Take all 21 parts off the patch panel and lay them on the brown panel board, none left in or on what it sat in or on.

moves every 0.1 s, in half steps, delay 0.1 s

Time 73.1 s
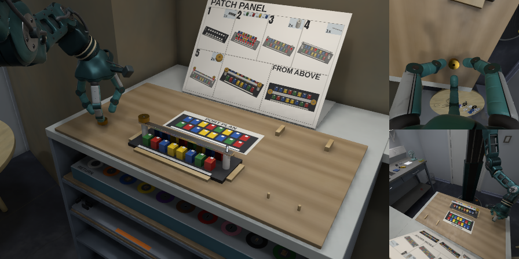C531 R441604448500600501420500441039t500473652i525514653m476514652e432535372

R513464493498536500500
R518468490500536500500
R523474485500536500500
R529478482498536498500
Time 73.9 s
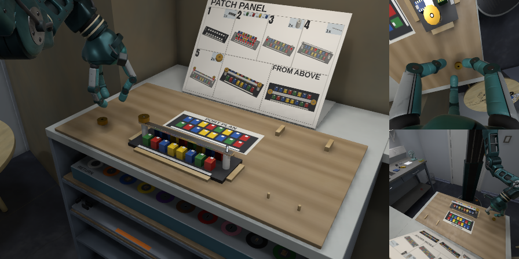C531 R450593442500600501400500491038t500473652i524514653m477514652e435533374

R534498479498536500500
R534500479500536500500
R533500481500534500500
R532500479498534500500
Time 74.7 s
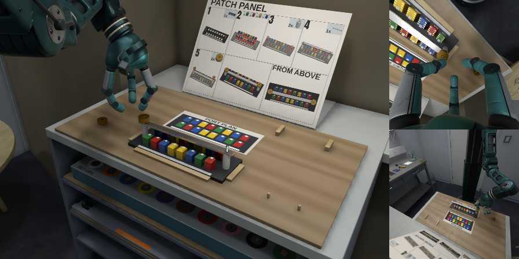C531 R465593433500600501410500544038t500473652i524514653m477514652e442533375

R525516485500530500500
R516526489498524500500
R507524494
R502518500
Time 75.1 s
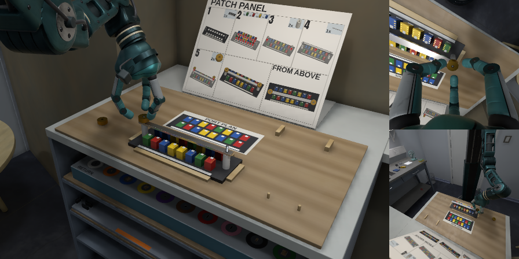C531 R470596429500600500422500563038t500473652i524514653m477514652e446531376

R498512500
hold
hold
hold
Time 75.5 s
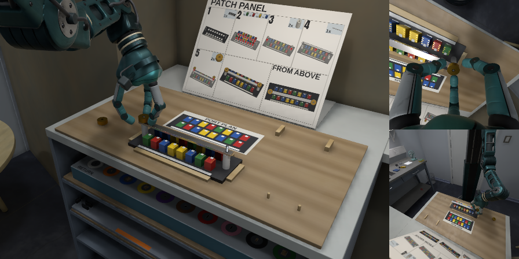C531 R470599429500600500423500564038t500473652i524514653m477514652e446531376

R502498500t500504501i495497500m504498500
R504498499
Rt500504500i495497500m504498500
Rt500505500i496497500m504497500
Rt500504498i495497498m504497498
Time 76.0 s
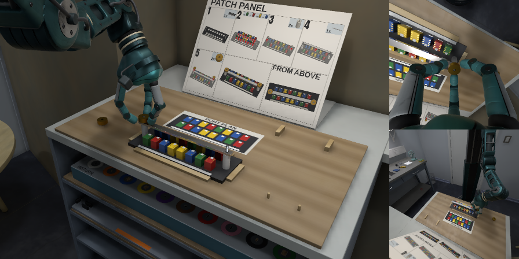C531 R471599429500600500423500563029t500477653i519511653m480512652e446531376

R500500500500494500500t500513494i484491491m516491492
R500500500500460500500t500502499i497498499m503498499
R500500500502424500500t500506498i491495496m509495496
R500498500502406500500t500514494i482489490m518490490
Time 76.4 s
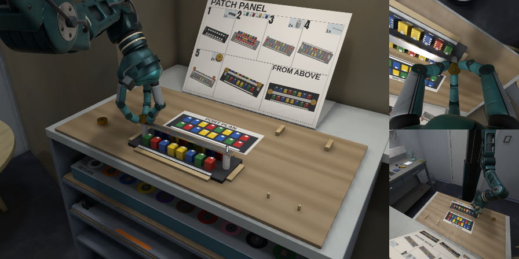C531 R471599429499600500416500554021t500482651i516509652m483510652e445533374

R500500500500404500500t500520490i475485483m525486484
R500500500500404498500t500517491i477487485m524486485
R498500500502402500500t500515493i480488488m521488488
R498500500502402500500t500513494i482490489m519489489
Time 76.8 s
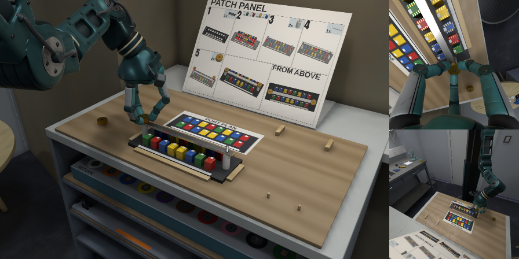C531 R471599429500600499401499486019t500483651i515509651m483510652e443541362

R498500498502402500500t500512494i483490490m518490490
R498500498502404500500i484491491m517490491
R500500498500410500500t500511495i485492492m516491492
R500500498500444500500
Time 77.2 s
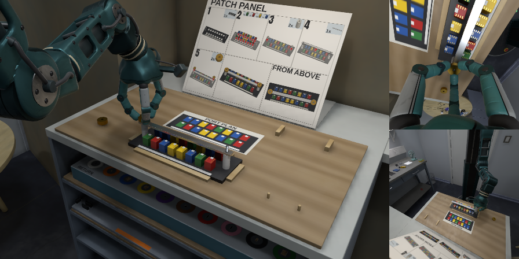C531 R471599429500600500435500424020t500482651i515509651m483510652e444546352

R500500498i486492492
R500500498500496502500m515491492
Rt500510495i486493493
Ri487493493m514492492
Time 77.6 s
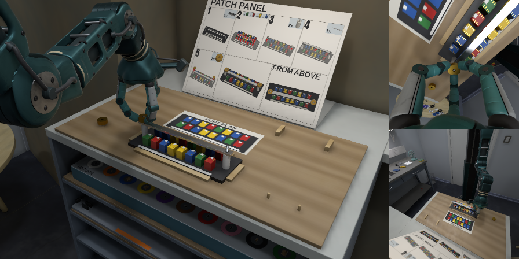C531 R471599429500600500457500410020t500482651i515509652m483510652e445547350

Rt500507497i490495495m511494495
R498498498500504500500t500503499i496498498m504498498
R498496498500514500500t500499500i501500500m499500500
R498496498500548500500t500499500
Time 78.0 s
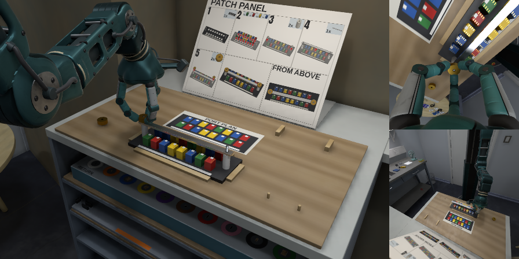C531 R471599429500600500456500410021t500482652i516509652m483510652e445547350

R500496498498588500500t500499500i501501500m499501500
R498496500500606500500t500498500i502501500m498501500
R498496502500610500500t500495500i506503500m495503500
R500498502500612500500t500494500m495503500
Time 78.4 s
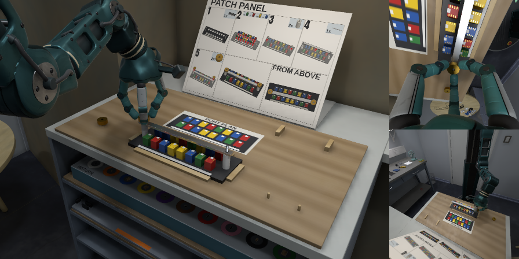C531 R471598429499600500416500446026t500479652i517510652m481511652e443545355

R500500502498612500500t500495500i505503500m497502500
R500500502498610500500t500498500
R500498502498610500500
R500498500498610500500
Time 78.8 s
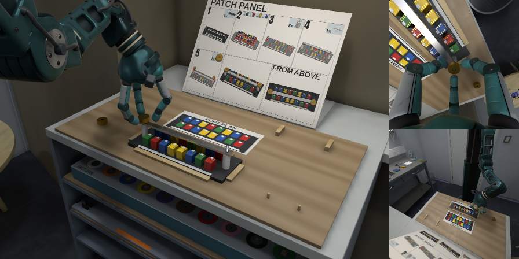C531 R471598429499600501403499526038t500473652i523513652m476514652e444537368

R500498500498602500500
R502498500500564500500
R502498500500524500500
hold
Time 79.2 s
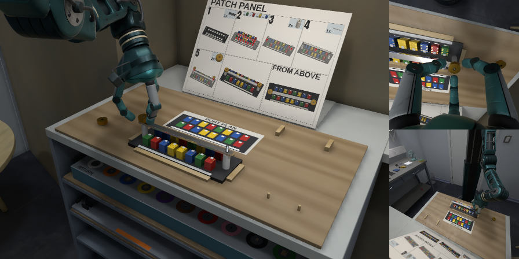C531 R471598429500600500442500581038t500473652i524514652m476514652e448527380

hold
R498504500t500502500i498499500m502499500
R498510502t500505500i497498500m504498500
hold
